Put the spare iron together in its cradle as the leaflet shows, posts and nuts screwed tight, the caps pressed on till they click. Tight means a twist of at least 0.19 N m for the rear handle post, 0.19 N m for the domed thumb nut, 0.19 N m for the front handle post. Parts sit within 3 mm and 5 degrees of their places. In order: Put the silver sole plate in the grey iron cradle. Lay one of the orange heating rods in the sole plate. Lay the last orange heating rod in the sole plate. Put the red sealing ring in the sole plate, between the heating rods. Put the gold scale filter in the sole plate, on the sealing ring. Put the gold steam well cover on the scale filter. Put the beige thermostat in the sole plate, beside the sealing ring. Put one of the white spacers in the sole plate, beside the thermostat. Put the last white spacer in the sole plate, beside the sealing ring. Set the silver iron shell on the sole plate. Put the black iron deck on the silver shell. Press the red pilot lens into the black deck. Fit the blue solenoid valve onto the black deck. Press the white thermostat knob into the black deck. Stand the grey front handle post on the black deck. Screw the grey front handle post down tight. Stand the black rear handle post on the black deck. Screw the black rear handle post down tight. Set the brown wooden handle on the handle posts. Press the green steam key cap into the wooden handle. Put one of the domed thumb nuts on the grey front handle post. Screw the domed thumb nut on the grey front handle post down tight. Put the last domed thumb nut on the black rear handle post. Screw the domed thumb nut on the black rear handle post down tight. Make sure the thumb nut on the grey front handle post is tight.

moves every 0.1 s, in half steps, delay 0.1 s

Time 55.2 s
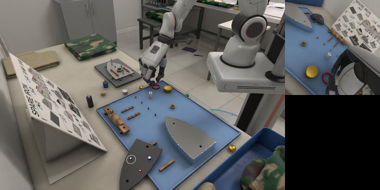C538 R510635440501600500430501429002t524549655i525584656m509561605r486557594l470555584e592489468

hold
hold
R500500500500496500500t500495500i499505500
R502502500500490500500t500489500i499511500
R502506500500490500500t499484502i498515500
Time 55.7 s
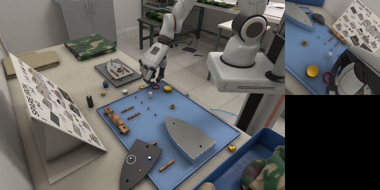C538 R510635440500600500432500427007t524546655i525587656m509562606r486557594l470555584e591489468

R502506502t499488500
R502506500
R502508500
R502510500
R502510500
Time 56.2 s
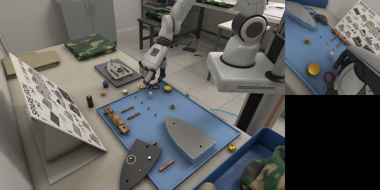C538 R510637440501600500434501425027t523532655i523601656m509562606r486557594l470555584e588490468

R502510502
R502510502
R502508502
R502506500
R500504500
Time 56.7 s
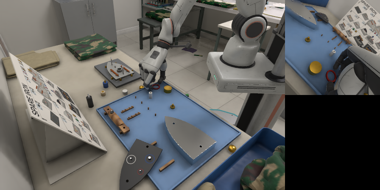C538 R510640440501600500434501425028t523532655i523601656m509562606r486557594l470555584e586491468

hold
R502502502
R502504502i500501501
R502498500
hold
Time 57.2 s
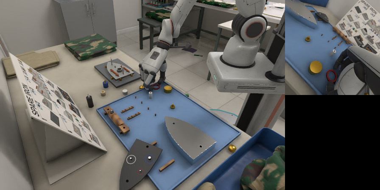C538 R510641440500600500434500425028t523532655i524600656m509562606r486557594l470555584e586491468

Ri500501501
R500500502
hold
Ri499501500
Rt501505500i500498500
Rt501508500i500495500
hold
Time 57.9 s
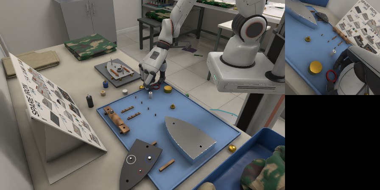C538 R510640440500600500434500425023t524536655i524599656m509562606r486557594l470555584e586491468

Ri501495500
Ri501495500
Rt500501500i501495500
Rt500502500i500499500
Rt500499499i500499499m500500499
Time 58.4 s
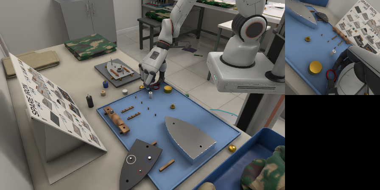C538 R510640440500600500434500425017t524540655i524594657m509562606r486557594l470555584e586491468

Rt500501498i500497498m500500496r500501496l501501497
R502500500m500499495r500500496l501501496
R502500500t500503499i500496499m500500495r500500496
Ri500497500m500500495r500500496l500501497
R502502502m500500496r500500496l500501497
Rm500500496r500501496l500501497
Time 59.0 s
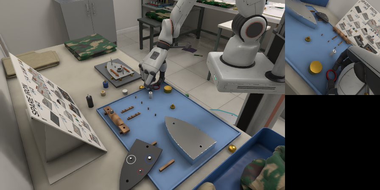C538 R510640440500600500434500425017t524539654i524592656m509562598r486557588l470557579e586491468

Rm500500496r500501496l500501497
Rm500501496l500501497
Rr499501497l500501497
hold
Rm500501499r499502499
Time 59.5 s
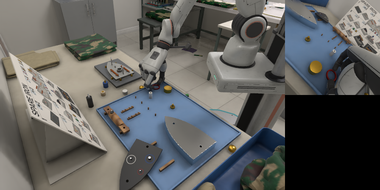C538 R510641440500600500434500425017t524539654i524592656m509562592r486558582l469559574e586491468

R502496500
R500478502500498500500
R498454502500494500500
R488432509500486500500t501504499i501497499r500501499
R475422519500476500500
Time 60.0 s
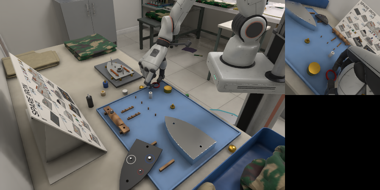C538 R510634440500600500437500423017t524539654i524592656m509563592r485560582l469559574e592489468

R457428532500472498500
R440440541500470498500
R430454549500468498500
R426466551500470498500
R422476553500470498500
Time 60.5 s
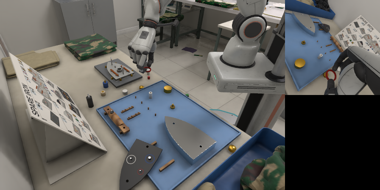C538 R495617450499600500461500408017t524540654i525592656m509563592r486560581l469559574e584492473

R418482555500470498500
R420490555500470498500
R420498553500470500500
R422514553500470500500
R428530551500470500500
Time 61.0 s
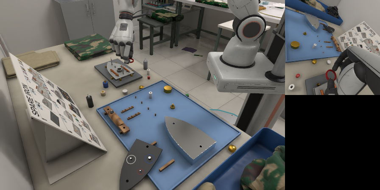C538 R473614465500600500489500401017t524540654i525592656m509563592r486560581l469559574e560508480

R444550542502472500500
R463564528502474502500
R481560513500484502500
R494546504
R500524500502500502500
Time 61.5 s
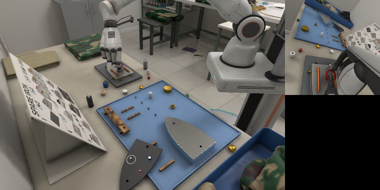C538 R462629473501600499510499401017t524540654i525592656m509563592r486560581l469559574e545525484

hold
Ri500497499
Rt501502500m500500502r500499501l501499502
Ri500498499m500499503r500499503l501499503
R500502500m500499503r500499503l501499503
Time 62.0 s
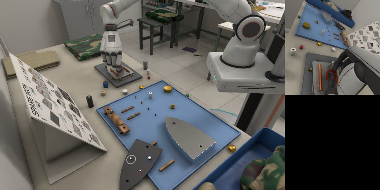C538 R462631473500600500510500401017t525539655i525592656m509563593r486560582l469558575e545525484

R500506500m500499502
R500506500
R502504500
R502502500
R502504500
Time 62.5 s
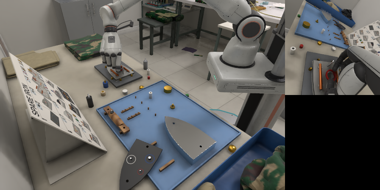C538 R461632473500600500510500401016t525539655i525592656m509562595r486559585l470558577e544526484

R502506500m500500501r500500501l501499501
R502508500
R502508500
R502510500
R502506500
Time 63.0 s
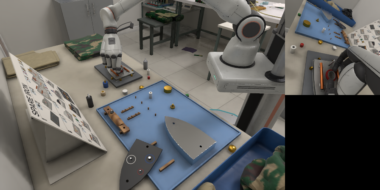C538 R461635473500600500510500401016t525539655i525592656m509562596r486559586l470557578e544527484

R502502500
R502502500
R502504500
R502498500
hold
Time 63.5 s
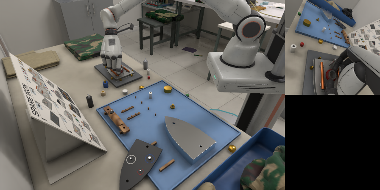C538 R461635472500600500510500401017t525539655i525592655m509562596r486559586l470557578e543527484

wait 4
Rt500502499i500499500
Rt500501500
Rt500499500i500501500
hold
Rt500497500i500503500
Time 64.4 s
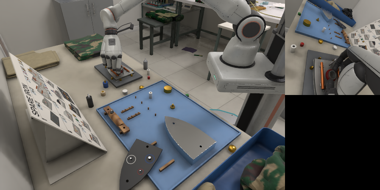C538 R461635472500600500510500401017t525539655i525593656m509562596r486559586l470557578e544527484

Rt499496500i499504500m500500501r500500501l500500501
Ri499505500
Rt500498500
Rt500499500i500503500
hold
R502496500
R502474500
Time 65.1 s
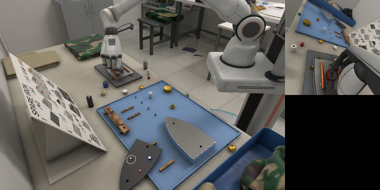C538 R461635473500600500510500401024t524534655i524598655m509562597r486559587l470557579e544527484

R504446498
R519428481i500500501m500500503r500499502l500499502
R538432462m500500505r500498504l501499503
R555448442m500500506r500498504l501499503
R565468431m500500505r500500503l501500503
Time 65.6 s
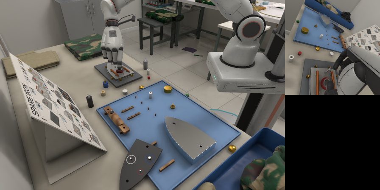C538 R467621467499600501510501401025t524534655i524599656m509562601r486557590l470556581e553514480

R569484425r500500503
R569492425l500500502
R571496423
R571498425
R571500423
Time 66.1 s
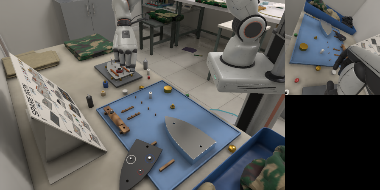C538 R485618446500600501510501401025t524534655i524599656m509562605r486557593l470555584e567500471

R571500423
R569500425
R569500425
R571500423
R571500423
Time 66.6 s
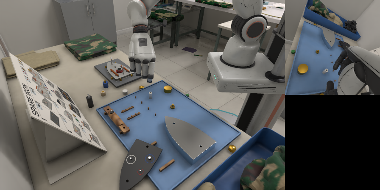C538 R504619425500600501510501401025t524534655i524599656m509562605r486557593l470555584e580493464

R571506425
R569514429
R565528435
R554542444
R536546463
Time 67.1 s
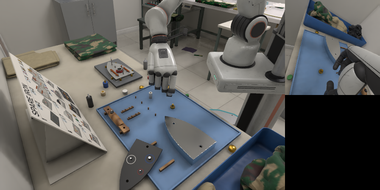C538 R523624405500600502510502401025t524534655i524599656m509562605r486557593l470555584e588491458

R517542485
R506526496
hold
R500498502
hold
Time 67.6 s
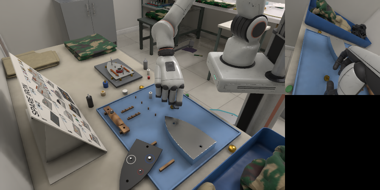C538 R526631401500600501510501401025t524534655i524599656m509562605r486557593l470555584e584492456

hold
hold
R502500502t500506500i500495500
R502502500t500512500i501489500
R502504500t500512499i501488500
R502504500t500498499i500500499
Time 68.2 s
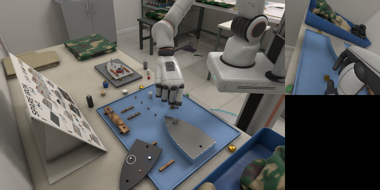C538 R526632401500600501510501401012t524543655i525591657m509562605r486557593l470555584e584492456

R502504502t500498499i500499499m500500498r500500498l500500498
R502506502t500497500i500497500m500500501r500500501l500500501
R502510502t500504501i500496501m500500501r500500501
R502510502t500505500i500497500l501500501
R502508502t500503499
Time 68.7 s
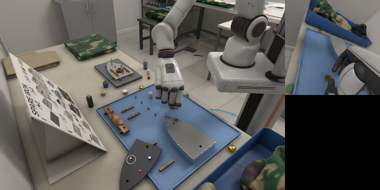C538 R527634401500600501510501401009t524544655i525587657m509561605r486557594l469555585e582493456

R500508502t501500500
R500508502t500499500
Rt500501500i500497499m500500498r500500498l500500498
R502500500t499500500i500499500m500500501r499500500l500501500
Rt500502499i500498499m500501500r500500499l500500499
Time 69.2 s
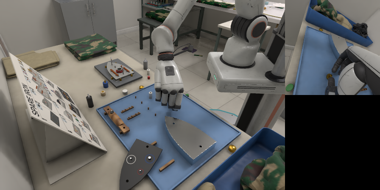C538 R526636401500600501510501401006t524546654i525585656m509561604r486557593l470555584e581494455

Rt500501500i500500501m500501502r500500501l500500501
Rt500501500i500499500m500501500
Rt501503500i501497499m500500496r500501497l500501497
Rt500504501i500495500m500500501r500500501l501500500
Rt500504501m500500502r500500501
Rt499504501i500496501l500499502
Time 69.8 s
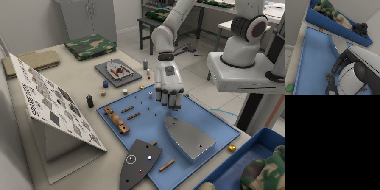C538 R526636401500600501510501401001t525550655i526582657m509562604r486557593l470556583e581494455

Rt500504500i501495500l500500501
Rt500504500i501494500
Rt500504500i500495500
Rt500504500i500497500
Rt500501498i500498498m500500499l500500499
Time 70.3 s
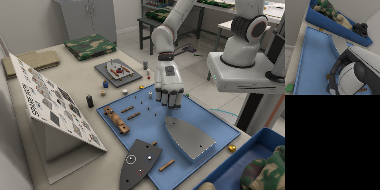C538 R526636401500600500510500401000t524554656i526576658m509562605r486557594l470555585e581494455

Rt501503497i501496497m500500496r500500496l501500496
Rm500499495
Rt501504498m500500495r500500496l501501496
R500486504i500497499m500500495r500500496l500501496
R498460506r500501496
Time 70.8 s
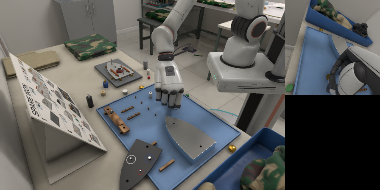C538 R526636401500600501510501401000t524554655i526576657m509562599r486557589l470556580e582493455

R487440517t500503499
R468436539r499502499
R449444560
R439460571t501504498m499500499l500501500
R433472577m500501498r500501499l500501499
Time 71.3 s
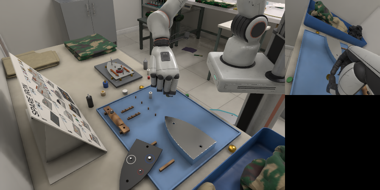C538 R518622410499600500510500401000t524554655i526575657m509562597r486559586l470557578e586491461

R433480577t501505498i501496498m500501497r500501498
R433486577m500501497r500501497l501501498
R431488579l501501498
R431488579m500500498r500501498
R431486579l500500499
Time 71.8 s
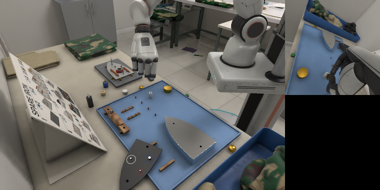C538 R499617431500600500510499401000t524554655i527576657m509563593r486560583l469559575e575496467

R433488577
R433490577
R431490579
R431490579
R433496579
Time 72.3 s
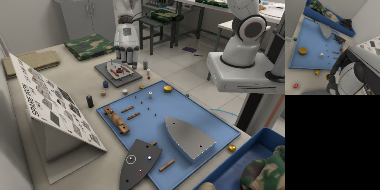C538 R480614452501600500510500401000t524554655i527576657m509563592r486560582l469558574e561505475

R433504579
R437518573
R445538562
R464552543
R483552521
